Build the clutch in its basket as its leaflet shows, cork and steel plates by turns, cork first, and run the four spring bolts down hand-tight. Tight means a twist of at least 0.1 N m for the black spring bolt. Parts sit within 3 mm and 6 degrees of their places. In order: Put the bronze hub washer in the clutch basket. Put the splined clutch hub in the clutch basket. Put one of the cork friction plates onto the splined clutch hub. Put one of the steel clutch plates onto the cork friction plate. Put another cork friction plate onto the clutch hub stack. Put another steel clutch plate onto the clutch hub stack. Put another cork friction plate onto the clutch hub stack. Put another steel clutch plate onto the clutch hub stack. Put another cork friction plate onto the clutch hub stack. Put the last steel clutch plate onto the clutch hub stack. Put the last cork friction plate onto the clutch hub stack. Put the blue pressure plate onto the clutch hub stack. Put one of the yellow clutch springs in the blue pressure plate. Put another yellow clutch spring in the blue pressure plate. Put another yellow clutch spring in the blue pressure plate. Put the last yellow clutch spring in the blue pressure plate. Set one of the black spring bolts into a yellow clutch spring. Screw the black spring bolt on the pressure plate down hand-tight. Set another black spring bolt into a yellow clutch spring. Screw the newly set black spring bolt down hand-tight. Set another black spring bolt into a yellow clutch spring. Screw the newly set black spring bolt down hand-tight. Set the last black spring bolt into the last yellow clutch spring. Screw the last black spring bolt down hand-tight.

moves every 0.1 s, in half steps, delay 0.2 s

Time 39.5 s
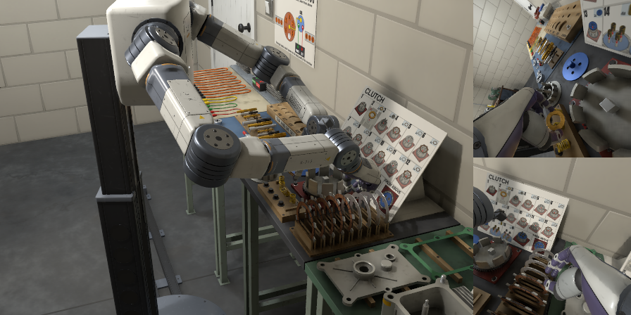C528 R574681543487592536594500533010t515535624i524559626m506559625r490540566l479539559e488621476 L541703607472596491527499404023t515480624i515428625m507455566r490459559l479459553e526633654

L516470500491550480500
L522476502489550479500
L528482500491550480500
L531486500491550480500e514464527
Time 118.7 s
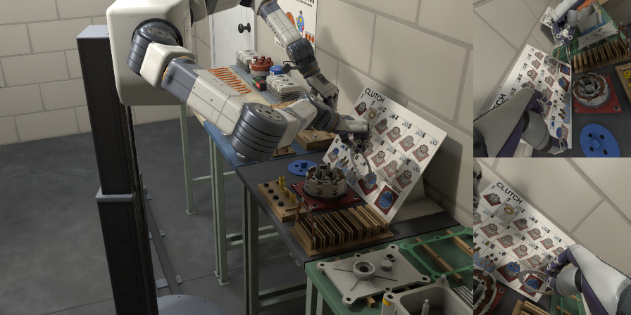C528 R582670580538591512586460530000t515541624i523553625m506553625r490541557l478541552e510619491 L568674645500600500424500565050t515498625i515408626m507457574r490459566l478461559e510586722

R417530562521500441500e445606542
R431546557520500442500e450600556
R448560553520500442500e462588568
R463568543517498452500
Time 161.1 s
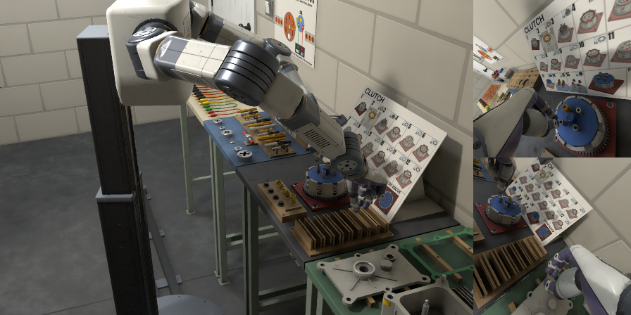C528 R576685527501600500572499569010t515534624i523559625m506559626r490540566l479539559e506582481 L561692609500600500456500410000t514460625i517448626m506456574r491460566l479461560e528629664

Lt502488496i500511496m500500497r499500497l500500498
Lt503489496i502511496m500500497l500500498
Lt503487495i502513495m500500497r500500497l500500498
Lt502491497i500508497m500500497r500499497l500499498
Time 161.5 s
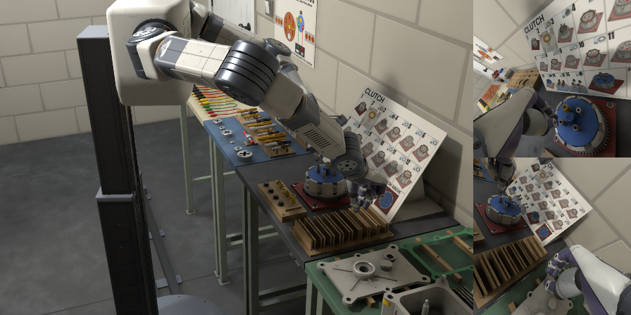C528 R576685527501600500572499569010t515534624i523559625m506559626r490540566l479539559e506582481 L561692609500600500456500410000t513458625i517449626m506456570r490460563l479461556e528629664

Lt502498499i499499500m500500501r500499500l500499500
Lm500500503r500499503l500500502
Lt502497499m500500505r500500504l500501504
Lm500500504r500500504
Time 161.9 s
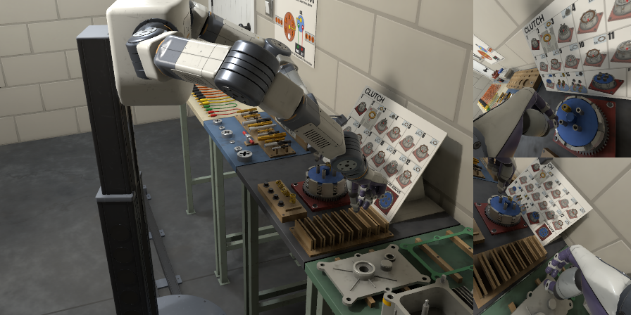C528 R576685527501600500572499569010t515534624i523559625m506559626r490540566l479539559e506582481 L561692609500600500456500410000t513460625i517451625m506456567r490459560l479460554e528629664

Lm500500503l500500503
Lm500500502r500500502
Lm500500502
hold
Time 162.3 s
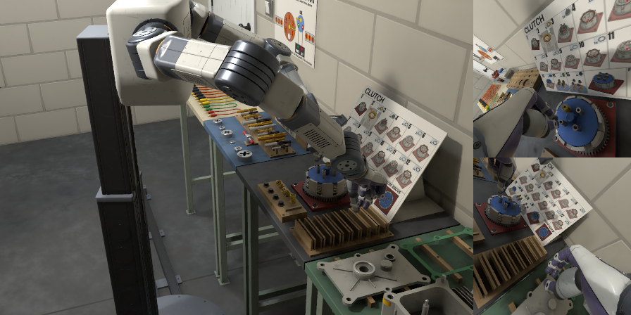C528 R576685527501600500572499569010t515534624i523559625m506559626r490540566l479539559e506582481 L561692609500600500456500410000t513461625i517450625m506456573r490459565l478461559e528629664

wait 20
L483492501496502495500
L463488504491504488500t501500500i499495501
L435502508485506475500t502507500i498486502
L415522510478506466500t501511499i498484500
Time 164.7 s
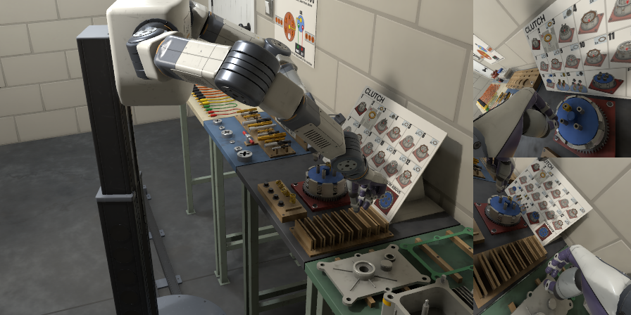C528 R576685527500600500572499569010t515534624i523559625m506559626r490540566l479539559e506582481 L559691609502600499455500411000t513461625i517450625m506456574r490459565l478461559e528630665

L404540508474508461500t501510499i498483500e462544556
L407548508472510460500i499490499
L410558507473510463500i500497499e437566544
L415560505474508466500e413584544
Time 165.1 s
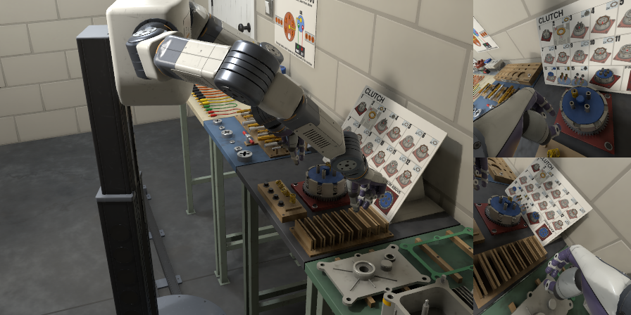C528 R576684528501600500572499569010t515534624i523559625m506559626r490540566l479539559e506582481 L544695610524596483450497413010t515471624i515435626m506456574r490459565l478461559e523636675

L429554502480506474500e414578530
L449542500490504482500e433556518
L475524499496502491500e461530507
L491510499e485510502
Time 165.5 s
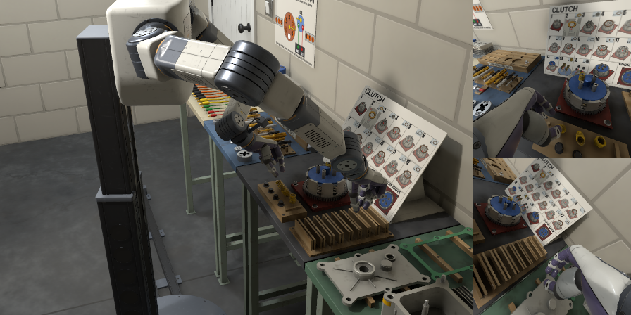C528 R576684527501600500572499569010t515534624i523559625m506559626r490540566l479539559e506582481 L529706610542585467445495417012t515472624i515434625m506456574r490459565l478461559e508650683

hold
hold
hold
L504504498
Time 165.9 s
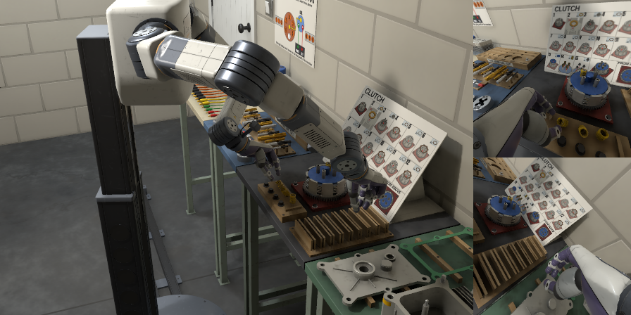C528 R576685527501600500572499569010t515534624i523559625m506559626r490540566l479539559e506582481 L527708610544583466444496417012t515472624i515434625m506456574r490459565l478461559e503654684

L507508492e489512496
L511514490e484516493
L511518490501500498500e482518491
L511518490e485514491
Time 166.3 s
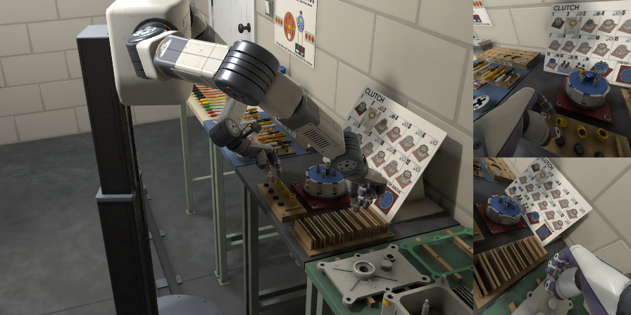C528 R576684527501600500572499569010t515534624i523559625m506559626r490540566l479539559e506582481 L528709609544584466445496417012t515472624i515434625m506456574r490459565l478461559e503654683

L507518492e484514493
L505512496
hold
hold
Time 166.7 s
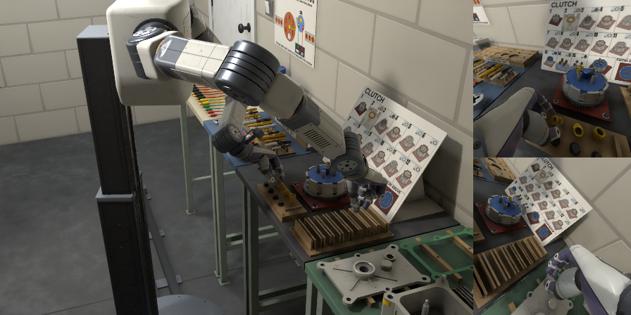C528 R576685527501600500572499569010t515534624i523559625m506559626r490540566l479539559e506582481 L530713607544583467445496417012t515472624i515434625m506456574r490459565l478461559e500658682

Lt500496500i500504500
Le493504500
Lt500496500i500504500
Lt500497500i500504500
Lt500497500i500504500
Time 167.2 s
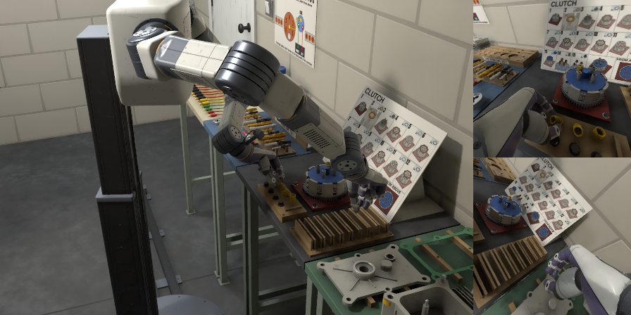C528 R576685527500600500572499569010t515534624i523559625m506559626r490540566l479539559e506582481 L530713607544583467444496417007t515469624i515437625m506456574r490459565l478461559e499658682

Lt500499500i500502500
Lt501495498i501505498m500500498r500500499l501500499
Lt500494498i501506498m500500497r500500497l501500497
Lt500492498i501508498m500500497
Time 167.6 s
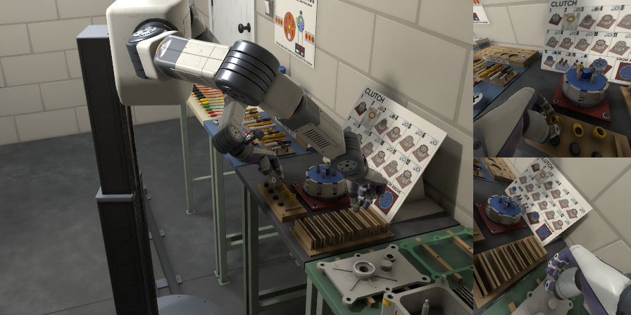C528 R576685527501600500572499569010t515534624i523559625m506559626r490540566l479539559e506582481 L530713607544583467444496417006t515469624i515439626m506456574r490459565l478461559e498658682

Lm500500497r500500497
Lm500500497r500500497l500500498
Lm500500497l500500498
Lm500500497r500500497l500499498
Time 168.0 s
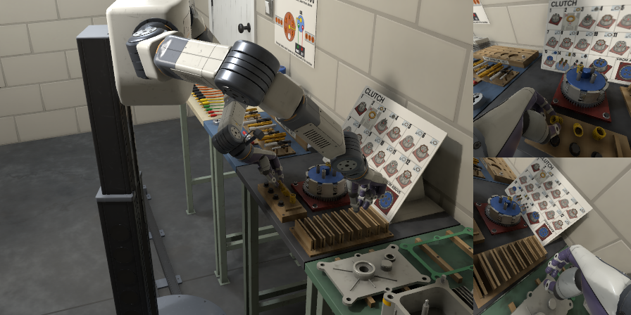C528 R576685527501600500572499569010t515534624i523559625m506559626r490540566l479539559e506582481 L530713607544583467444496417005t515468624i515440626m506456571r490459562l479460556e498658682

hold
Lt501493498m500500497r500499498l500499498
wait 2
L499494502m500500498r499499499e488508505
L499486502e482510508
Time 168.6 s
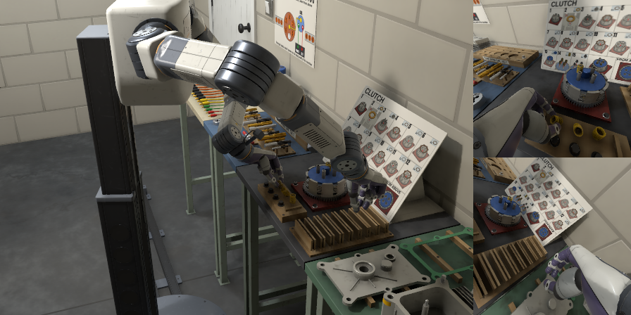C528 R576685527501600500572499569010t515534624i523559625m506559626r490540566l479539559e506582481 L530713607544583467444496417005t515468624i515440626m507456566r490459558l478459553e498658682

L496474502e477510507
L499464502501498503500e481508505
L513452501507498509500
L531446500512496519500
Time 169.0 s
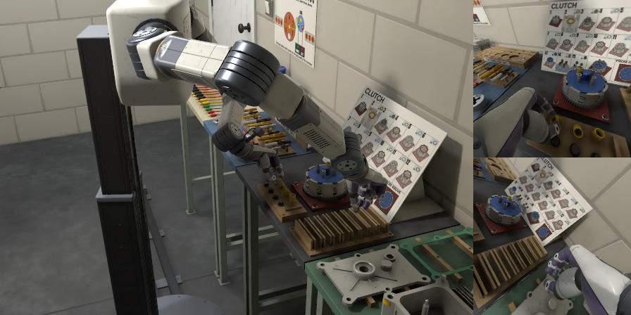C528 R576684527500600500572499569010t515534624i523559625m506559626r490540566l479539559e506582481 L530710608544583467444496417005t515468624i515440626m507456564r490458558l478459553e495660683

L549444499519494527500
L556452496520494533500e557474459
L549462492518496529500e602430465
L539472497514496523500e615404475
